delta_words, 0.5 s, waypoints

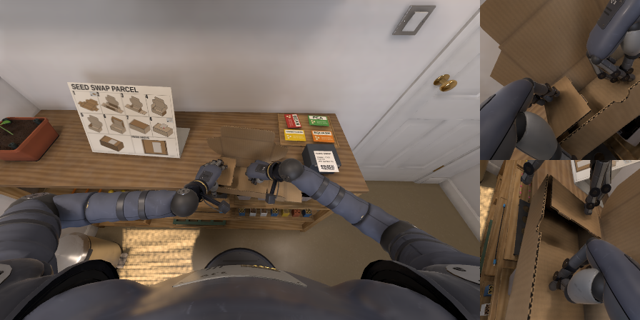R 60 632 322, 3 99 12, -88 -3 48, 0, tips 13 53 121, 20 41 121, 6 54 124, -13 51 122, -28 53 110. L -79 586 304, 12 95 28, -29 30 -91, 96, tips 15 10 123, 21 -106 124, 4 -106 125, -13 -107 122, -28 -104 102. Base. Head 0 56. Camera 1467, 0 83 56, 100 0 0

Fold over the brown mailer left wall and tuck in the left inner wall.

R right 2 down 10 away 1 tipnear 1t507529481i499489494m499486495r500500500l500500500 L left 10 down 11 near 5 tipaway 5 cw 13 tipright 1 close 1t500501500i500500500m501507501r500500500l500500500 B500500500
